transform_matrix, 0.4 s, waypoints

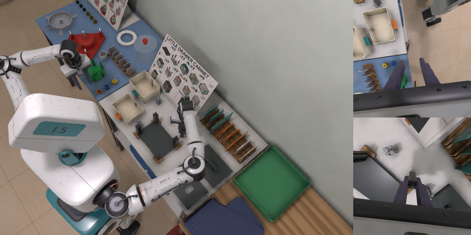R 548 -155 75, 0 0 -100, 46 -89 0, 21. L 349 339 247, 0 0 -100, -98 18 0, 44. Base. Camera 30 -464 1402, 37 26 -89, 65 -76 5
right matrix: 0.889 0.457 0.001 0.548 0.457 -0.889 0.000 -0.155 0.001 0.000 -1.000 0.075; gripper: 0.021
left matrix: -0.185 -0.983 0.000 0.349 -0.983 0.185 -0.002 0.339 0.002 0.000 -1.000 0.247; gripper: 0.044
base: 0.000 0.000 0.000

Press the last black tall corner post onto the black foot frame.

right matrix: 0.838 0.546 -0.004 0.529 0.546 -0.838 -0.003 -0.137 -0.005 0.000 -1.000 0.122; gripper: 0.000
left matrix: -0.178 -0.984 0.000 0.349 -0.984 0.178 0.000 0.339 0.000 0.000 -1.000 0.247
